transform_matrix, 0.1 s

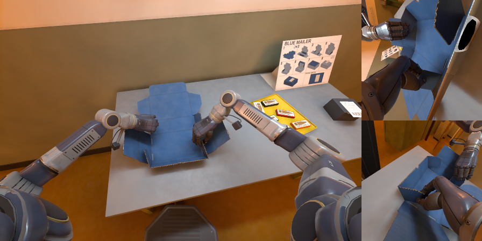R 420 -97 65, -18 -4 -98, -30 95 2, 0, tips 17 42 124, 21 53 126, 5 54 125, -13 49 122, -28 50 109. L 516 150 73, 62 0 -78, 15 98 11, 0, tips 16 -42 123, 19 -54 125, 2 -51 126, -12 -48 123, -27 -49 109. Base. Head 0 53. Camera 106 2 656, 61 0 -80, 0 -100 0
right matrix: -0.937 -0.296 -0.184 0.420 -0.294 0.955 -0.037 -0.097 0.186 0.019 -0.982 0.065; gripper: 0.000; thumb: 0.017 0.042 0.124; index: 0.021 0.053 0.126; middle: 0.005 0.054 0.125; ring: -0.013 0.049 0.122; little: -0.028 0.050 0.109
left matrix: -0.771 0.146 0.620 0.516 0.185 0.983 -0.002 0.150 -0.609 0.113 -0.785 0.073; gripper: 0.000; thumb: 0.016 -0.042 0.123; index: 0.019 -0.054 0.125; middle: 0.002 -0.051 0.126; ring: -0.012 -0.048 0.123; little: -0.027 -0.049 0.109
base: 0.000 0.000 0.000
head: 0.001 0.920

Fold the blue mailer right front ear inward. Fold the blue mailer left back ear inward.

right matrix: -0.939 -0.296 -0.176 0.432 -0.298 0.955 -0.020 -0.100 0.174 0.033 -0.984 0.039; thumb: 0.019 0.075 0.105; index: 0.019 0.032 0.116; middle: 0.005 0.045 0.120; ring: -0.012 0.044 0.120
left matrix: -0.704 0.133 0.697 0.504 0.190 0.982 0.004 0.149 -0.684 0.135 -0.717 0.063; thumb: 0.017 -0.072 0.107; index: 0.020 -0.035 0.115; middle: 0.005 -0.038 0.119; ring: -0.011 -0.042 0.119; little: -0.027 -0.050 0.109
